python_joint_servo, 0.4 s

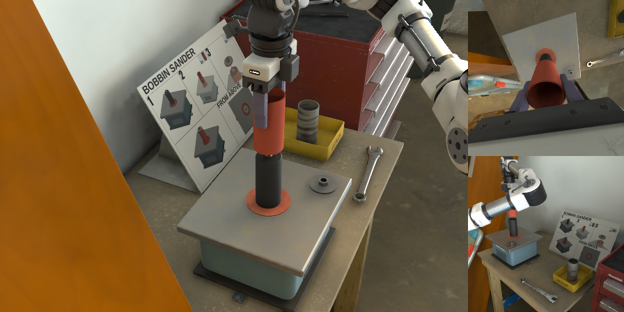R joints 47 108 -62 117 -60 105 -101, 591 103 361, 1 0 -100, -1 -100 0, 55. Torso joints 606. Base. Camera 250 823 877, 40 -69 -61, -88 -48 -3
arm.servo_j([0.828, 1.892, -1.078, 2.045, -1.052, 1.831, -1.768])
arm.gripper.move(0.055)
torso.move(0.606)
base.move(0.000, 0.000, 0.000)

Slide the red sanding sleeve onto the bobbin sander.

arm.servo_j([0.832, 1.871, -1.099, 2.072, -1.072, 1.811, -1.759])
arm.gripper.move(0.050)
